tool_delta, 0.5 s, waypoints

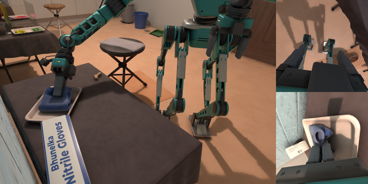R -276 397 558, -1 65 -76, 1 76 65, 10. L 316 228 610, 0 100 0, -100 0 6, 94. Camera 432, 3 56 83, 100 -5 0

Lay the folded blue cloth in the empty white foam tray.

R500490493501500500495 L500500500
